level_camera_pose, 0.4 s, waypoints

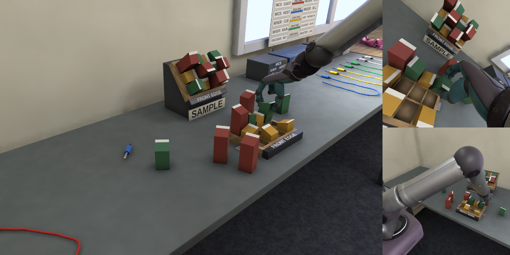R 255 419 960, -9 99 5, -67 -10 74, 33, tips 15 23 124, 24 71 125, 6 71 125, -10 43 56, -22 42 51. Base. Camera 502, 0 46 89, 100 0 0
R564605490491599505433490574033t500500500i500500500m500500500r500500500l500500500 B500500500

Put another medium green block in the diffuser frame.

R562606490503600500433502574018t501515497i499493499m500491498r500499500l501499501
